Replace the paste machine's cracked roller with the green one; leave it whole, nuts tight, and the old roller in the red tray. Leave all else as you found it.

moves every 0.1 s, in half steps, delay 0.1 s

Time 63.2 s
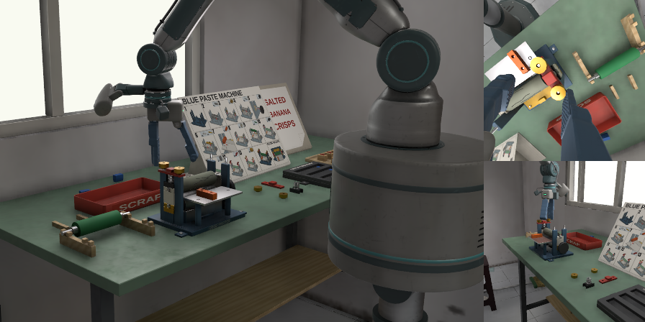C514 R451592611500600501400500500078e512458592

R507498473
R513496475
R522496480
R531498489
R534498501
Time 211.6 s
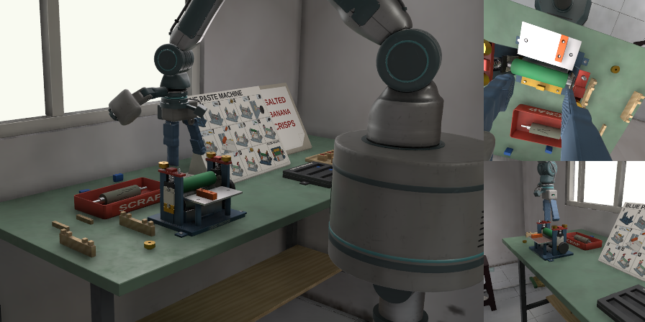C514 R460592612500600500436500423078e516453593

R486496472
R477496475
R474496485
R469498498
R471498511
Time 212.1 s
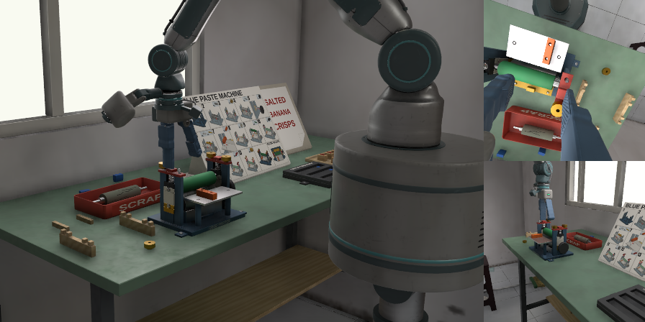C514 R458592605501600500437501423078e514454590

R474496521
R478496520
R478496520
R482496521
R485498526
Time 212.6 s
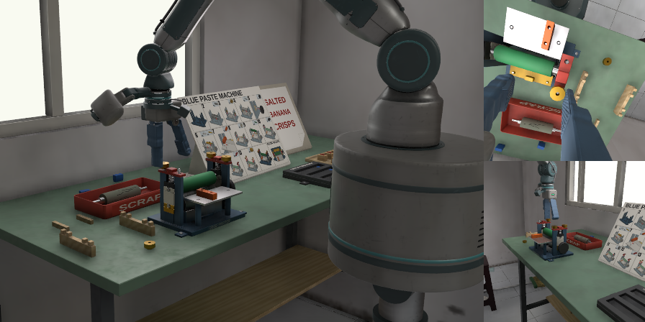C514 R450592609500600500437500423078e512457591

R493498527
R507498530
R519498525
R527496520
R528496510
